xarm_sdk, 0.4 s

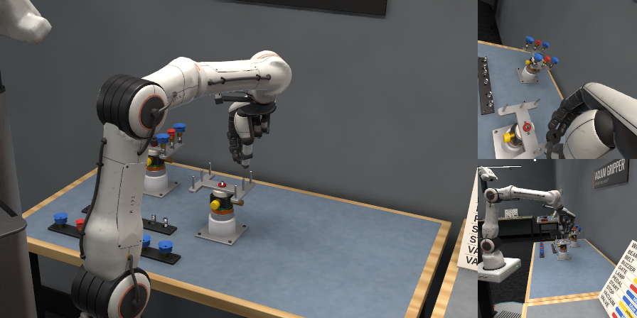R 580 222 227, 0 -1 -100, 43 90 -1, 21, tips 22 43 176, 34 85 178, 9 85 177, -14 60 80, -31 60 73. Camera -455 -955 917, 60 69 -41, 76 -65 1
arm.set_servo_cartesian([580.1, 221.9, 227.2, -179.7, 0.4, 154.3])
arm.set_gripper_position(129)
arm.move_thumb(21.9, 43.3, 176.3)
arm.move_index(33.7, 85.5, 177.6)
arm.move_middle(8.9, 85.1, 177.4)
arm.move_ring(-14.0, 60.2, 79.8)
arm.move_little(-31.1, 59.9, 72.5)

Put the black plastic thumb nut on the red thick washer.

arm.set_servo_cartesian([553.9, 254.2, 206.5, -179.8, -0.1, 158.5])
arm.set_gripper_position(36)
arm.move_thumb(22.4, 52.9, 173.8)
arm.move_index(32.8, 80.6, 176.1)
arm.move_middle(8.7, 79.8, 175.4)
arm.move_ring(-14.2, 60.5, 79.7)
arm.move_little(-30.6, 59.9, 72.4)
